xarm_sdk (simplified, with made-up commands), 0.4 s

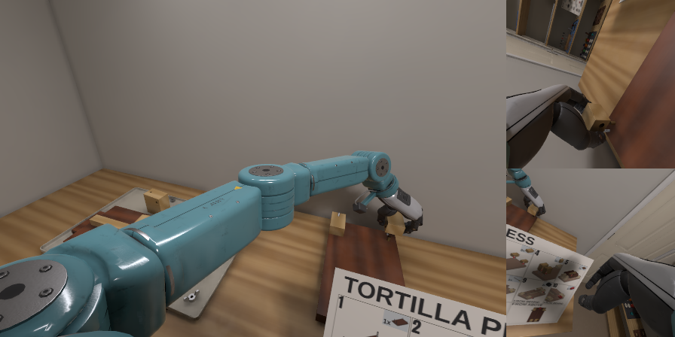R 419 -201 304, 0 0 -100, 100 0 0, 7, tips 15 31 124, 15 63 125, 7 44 74. L 741 221 88, 35 21 -92, -46 89 2, 34, tips 15 -21 124, 23 -71 125, 6 -71 125. Base. Head 51 27. Camera 132 71 516, 56 69 -46, 78 -63 0
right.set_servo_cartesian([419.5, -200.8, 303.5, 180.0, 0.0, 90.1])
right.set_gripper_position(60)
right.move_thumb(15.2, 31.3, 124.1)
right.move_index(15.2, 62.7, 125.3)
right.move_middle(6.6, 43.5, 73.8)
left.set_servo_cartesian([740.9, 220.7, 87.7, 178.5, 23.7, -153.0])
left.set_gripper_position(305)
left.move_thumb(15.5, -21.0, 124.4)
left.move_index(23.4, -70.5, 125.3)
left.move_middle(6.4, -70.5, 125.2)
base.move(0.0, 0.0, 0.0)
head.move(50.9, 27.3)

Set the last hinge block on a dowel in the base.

right.set_servo_cartesian([419.4, -200.8, 303.5, 180.0, 0.0, 90.1])
right.set_gripper_position(63)
right.move_index(15.0, 62.6, 125.3)
right.move_middle(6.6, 43.6, 73.9)
left.set_servo_cartesian([742.0, 219.7, 81.9, 178.5, 23.8, -153.0])
left.set_gripper_position(174)
left.move_thumb(16.2, -41.9, 119.5)
left.move_index(22.6, -59.2, 122.5)
left.move_middle(6.1, -61.6, 122.3)
base.move(-0.1, 0.1, 0.0)
